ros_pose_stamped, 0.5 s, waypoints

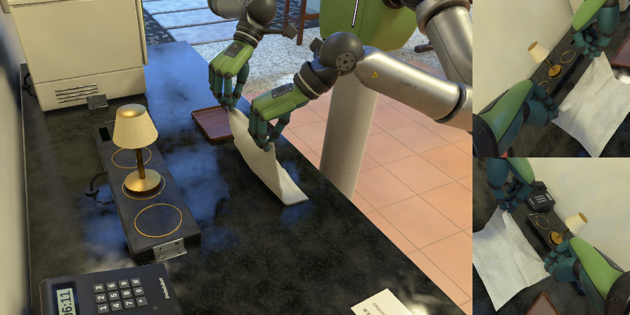R 530 168 160, 5 2 -100, 91 41 5, 0, tips 20 46 122, 24 58 127, 3 51 124, -13 48 122, -28 50 110. L 532 344 162, 5 -4 -100, -91 41 -7, 0, tips 15 -36 125, 22 -51 126, 2 -49 126, -12 -47 121, -28 -49 109. Camera 869 924 600, -34 -73 -59, -91 42 1
right_pose: {position: {x: 0.5304, y: 0.1679, z: 0.1597}, orientation: {x: 0.541, y: 0.841, z: 0.021, w: 0.017}}
right_gripper: {position: 0.0000}
right_thumb: {thumb_x: 0.0197, thumb_y: 0.0456, thumb_z: 0.1220}
right_index: {index_x: 0.0242, index_y: 0.0584, index_z: 0.1266}
right_middle: {middle_x: 0.0031, middle_y: 0.0507, middle_z: 0.1240}
right_ring: {ring_x: -0.0127, ring_y: 0.0481, ring_z: 0.1217}
right_little: {little_x: -0.0277, little_y: 0.0501, little_z: 0.1095}
left_pose: {position: {x: 0.5322, y: 0.3442, z: 0.1621}, orientation: {x: -0.544, y: 0.838, z: -0.032, w: 0.010}}
left_gripper: {position: 0.0000}
left_thumb: {thumb_x: 0.0147, thumb_y: -0.0363, thumb_z: 0.1247}
left_index: {index_x: 0.0215, index_y: -0.0507, index_z: 0.1258}
left_middle: {middle_x: 0.0017, middle_y: -0.0489, middle_z: 0.1256}
left_ring: {ring_x: -0.0123, ring_y: -0.0466, ring_z: 0.1214}
left_little: {little_x: -0.0277, little_y: -0.0493, little_z: 0.1093}

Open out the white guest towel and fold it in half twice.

right_pose: {position: {x: 0.5875, y: 0.1672, z: 0.0970}, orientation: {x: 0.541, y: 0.840, z: 0.024, w: 0.018}}
right_thumb: {thumb_x: 0.0196, thumb_y: 0.0706, thumb_z: 0.1085}
right_index: {index_x: 0.0194, index_y: 0.0356, index_z: 0.1164}
right_middle: {middle_x: 0.0041, middle_y: 0.0448, middle_z: 0.1207}
right_little: {little_x: -0.0276, little_y: 0.0501, little_z: 0.1095}
left_pose: {position: {x: 0.5898, y: 0.3434, z: 0.1010}, orientation: {x: -0.547, y: 0.836, z: -0.034, w: 0.017}}
left_thumb: {thumb_x: 0.0197, thumb_y: -0.0719, thumb_z: 0.1076}
left_index: {index_x: 0.0184, index_y: -0.0287, index_z: 0.1148}
left_middle: {middle_x: 0.0048, middle_y: -0.0396, middle_z: 0.1198}
left_ring: {ring_x: -0.0122, ring_y: -0.0464, ring_z: 0.1213}
